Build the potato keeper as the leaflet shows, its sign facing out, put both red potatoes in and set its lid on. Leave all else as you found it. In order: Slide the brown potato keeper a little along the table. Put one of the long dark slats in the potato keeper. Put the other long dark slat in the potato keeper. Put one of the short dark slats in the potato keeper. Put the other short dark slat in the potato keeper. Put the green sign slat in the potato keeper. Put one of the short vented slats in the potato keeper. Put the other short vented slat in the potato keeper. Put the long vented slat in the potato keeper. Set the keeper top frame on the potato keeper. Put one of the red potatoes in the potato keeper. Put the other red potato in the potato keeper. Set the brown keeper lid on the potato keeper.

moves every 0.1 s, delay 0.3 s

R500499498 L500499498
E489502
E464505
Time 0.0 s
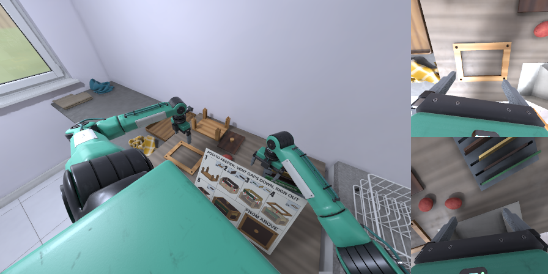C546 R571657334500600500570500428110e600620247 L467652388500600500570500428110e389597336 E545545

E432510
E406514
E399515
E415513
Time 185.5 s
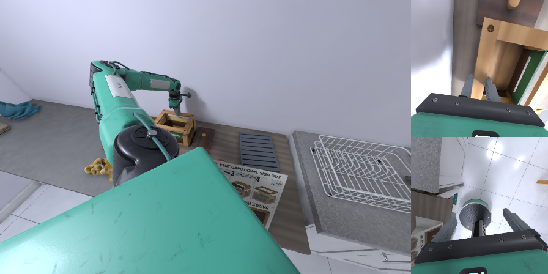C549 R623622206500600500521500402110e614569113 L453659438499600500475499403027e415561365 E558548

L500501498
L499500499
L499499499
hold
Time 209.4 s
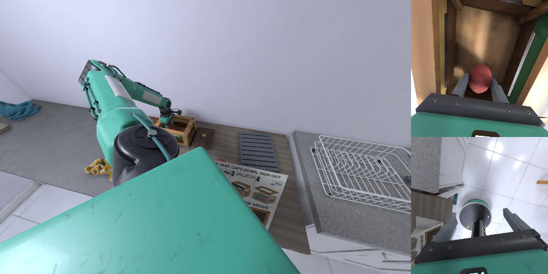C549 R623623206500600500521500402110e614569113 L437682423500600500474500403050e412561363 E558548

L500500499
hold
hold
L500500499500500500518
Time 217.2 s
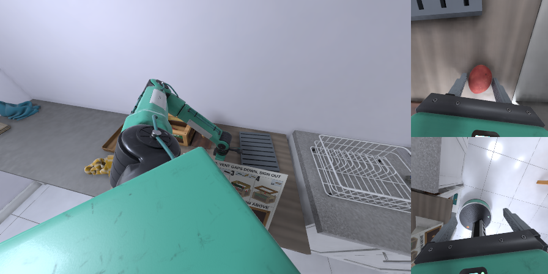C549 R623622206500600500521500402110e614569113 L522689356500600500464500407060e448583377 E558548

hold
L499499500500500499495
hold
L499499499
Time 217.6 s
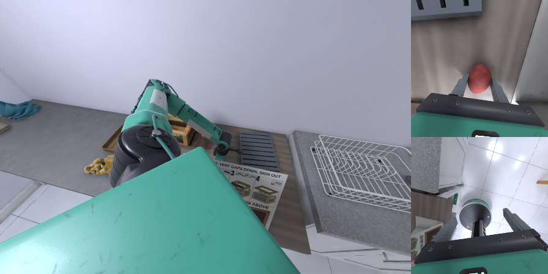C549 R623622206500600500521500402110e614569113 L523689356500600500464500407052e448583377 E558548

hold
hold
hold
L500489501
L501478502
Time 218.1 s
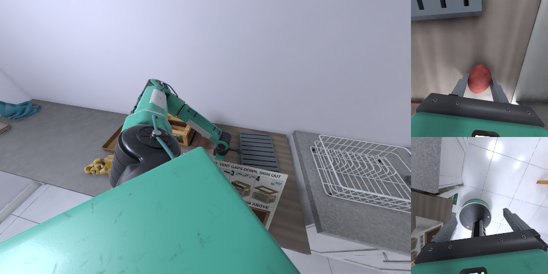C549 R623622206500600500521500402110e614569113 L522689356500600500464500407051e447583377 E558548

L500466503
L500457503
L500452503
L499454503
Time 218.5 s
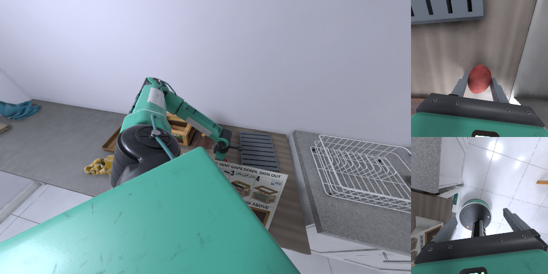C549 R623622206500600500521500402110e614569113 L523681357501600500464500407051e444579377 E558548

L497458505
L493464508
L485473514500499501500
L477481520
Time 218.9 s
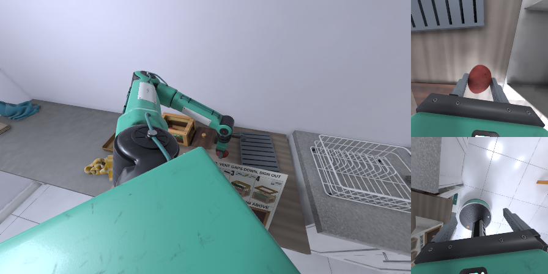C549 R623622206500600500521500402110e614569113 L523663358501600500464500407051e439574376 E558548

L471488526500499500500
L466494529500498500500
L464498529500498500500
L464499529501498500500
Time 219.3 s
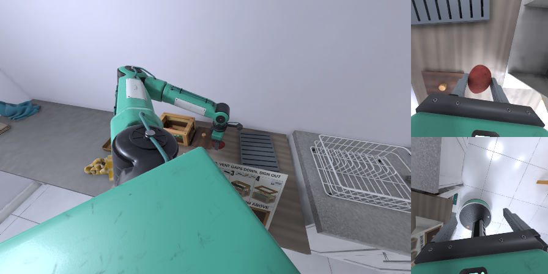C549 R623622206500600500521500402110e614569113 L514652367500600500465500406051e426566372 E558548

L465498528
L465497529500498500500
L464497529
L464498529501499500500e482493487
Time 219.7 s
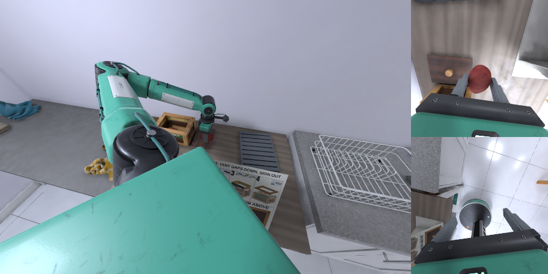C549 R623622206500600500521500402110e614569113 L501652379500600500468500405051e417562366 E558548

L464498529501498500500
L465498529
L464498530500499501500
L464498531500498501500
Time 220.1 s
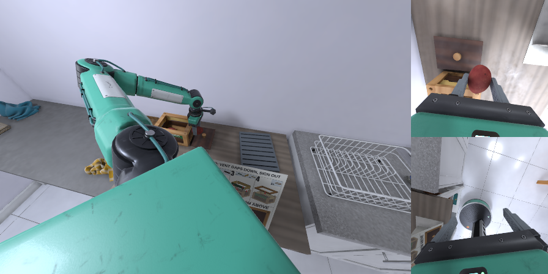C549 R623623206500600500521500402110e614569113 L484652393500600500470500404051e407557359 E558548

L465498530
L465499528501498500500
L466500526e496501496
L470503522501499500500
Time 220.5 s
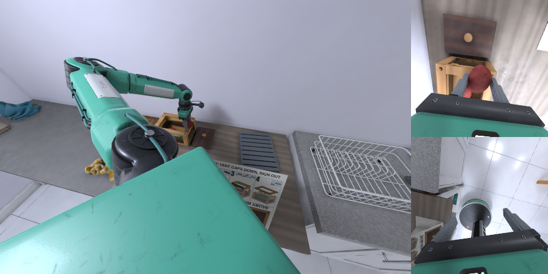C549 R623623206500600500521500402110e614569113 L469652407500600500472499404051e403555356 E558548

L481511515
L491519507
L498521502
L500517500
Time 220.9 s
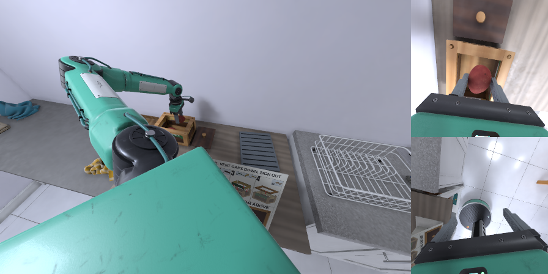C549 R623621206500600500521500402110e614569113 L457654417500600500474500403051e403554355 E558548

L499509499
hold
hold
L500498498
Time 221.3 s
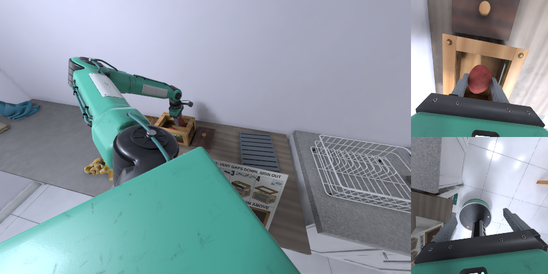C549 R623622206500600500521500402110e614569113 L456662418500600501474500403051e405556357 E558548

hold
hold
L501498498
hold
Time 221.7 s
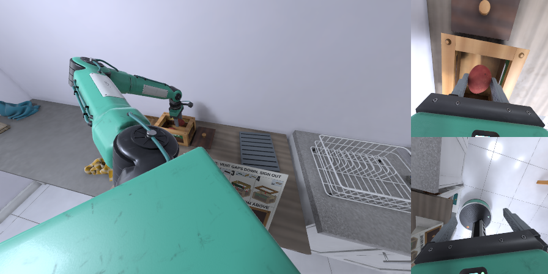C549 R623622206500600500521500402110e614569113 L456662418500600501474501403051e406556358 E558548

hold
hold
hold
hold
hold
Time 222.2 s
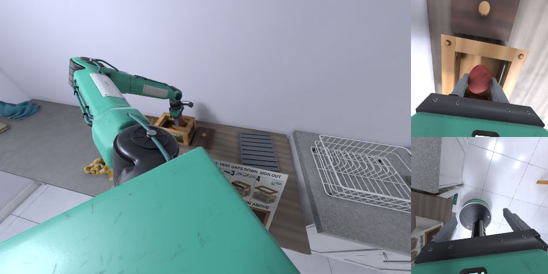C549 R623622206500600500521500402110e614569113 L456662417500600501474501403051e406556358 E558548

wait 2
L500503499
L499509500
L499516500
L500521499
L501523499
L500522498
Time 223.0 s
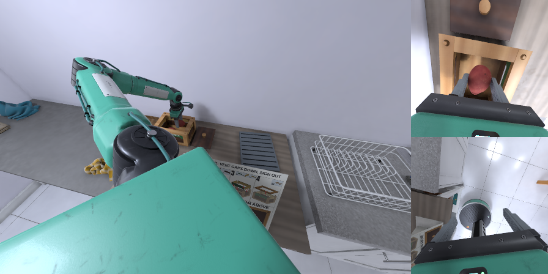C549 R623622206500600500521500402110e614569113 L456666418500600500474500403051e407557359 E558548

L501521499500500499500
L500520499
L499518499
L499515498
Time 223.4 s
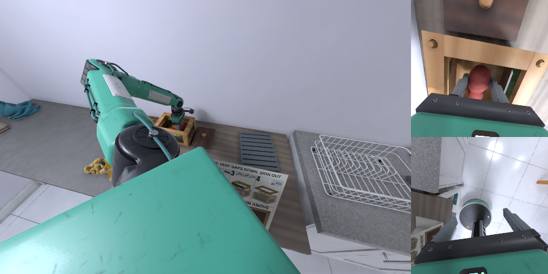C549 R623622206500600500521500402110e614569113 L457675418500600500474500403051e411559362 E558548

L500511498
L500507499
L500503499
hold
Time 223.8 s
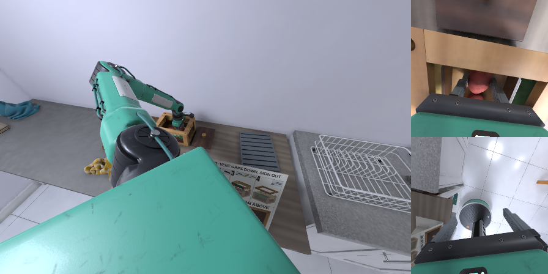C549 R623622206500600500521500402110e614569113 L457683418501600500474500403051e415562365 E558548

hold
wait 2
L499498499500499500517
hold
L500499499500500500500
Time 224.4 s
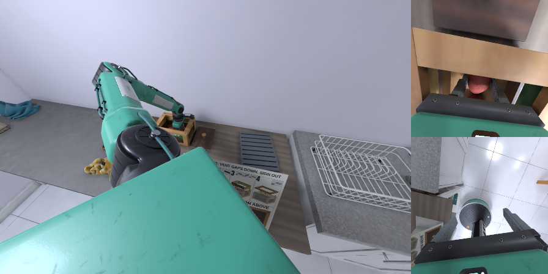C549 R623622206500600500521500402110e614569113 L457685418500600500474500403051e417563366 E558548

hold
hold
hold
hold
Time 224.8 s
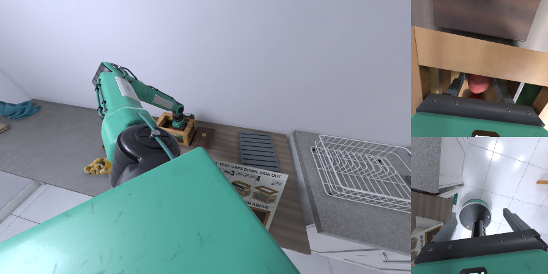C549 R623622206500600500521500402110e614569113 L457685418500600500475500403068e417563366 E558548

L499498498
hold
hold
L499499499
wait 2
L500489499
L500477498
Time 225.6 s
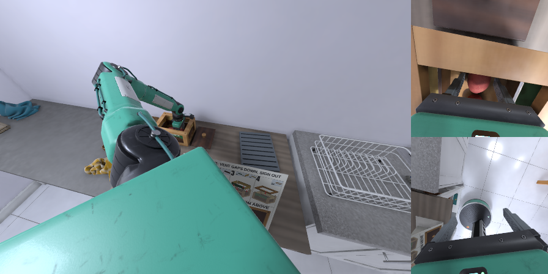C549 R623622206500600500521500402110e614569113 L456685418500600500475500403068e416563366 E558548

L499464498
L499455498
L499451498e478490483
L499453499
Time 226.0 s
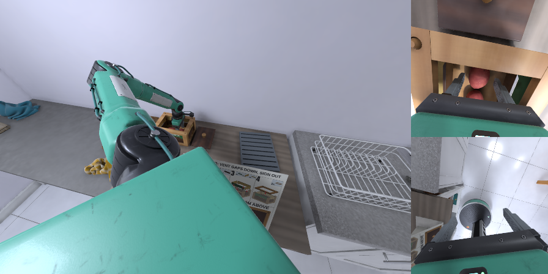C549 R623622206500600500521500402110e614569113 L456676417500600500474500403068e412559363 E558548

L503464499500496500500
L507477498500491500500
L512488498499487500500
L514495497499484500500
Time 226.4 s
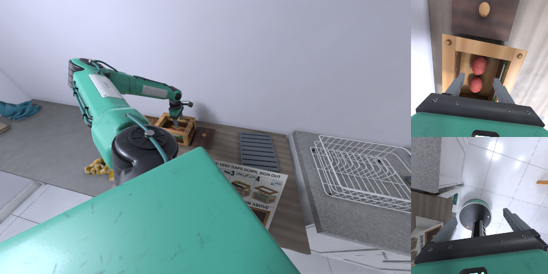C549 R623622206500600500521500402110e614569113 L457658417500600501477501403068e404556356 E558548

L515499496500483500500
L515499497500483500500
L515499497500483500500
L515499497500483500500
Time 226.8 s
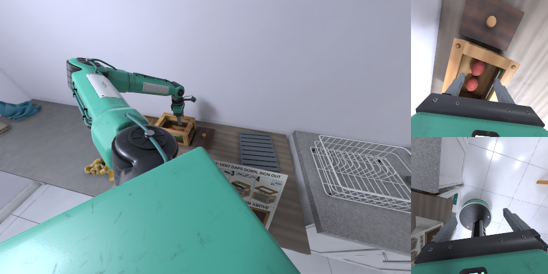C549 R623622206500600500521500402110e614569113 L462655416500600500499500400068e405556357 E558548

L515499496500483500500
L515499496500483500500
L515499496500483500500
L515498496500483500500
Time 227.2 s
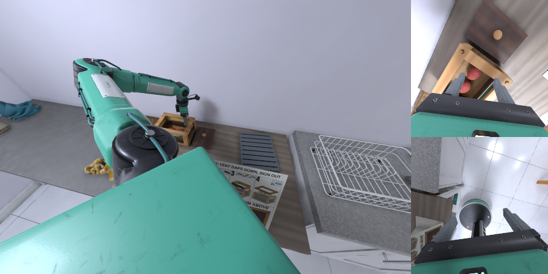C549 R623622206500600500521500402110e614569113 L468655416500600500522500402068e407557359 E558548

L515498496500483500500
L515499496500483499500
L514499496500483499500
L514499496500484500500
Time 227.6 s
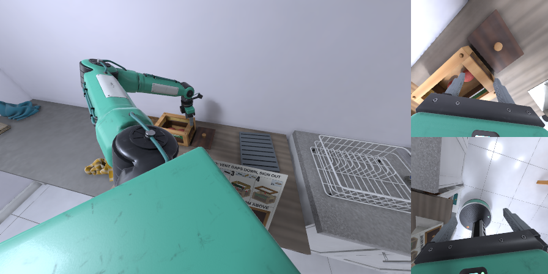C549 R623622206500600500521500402110e614569113 L476655414500600500549500413068e411559362 E558548

L515499496500484500500
L515499496500483500500
L514499496500483500500
L515499496500483500500
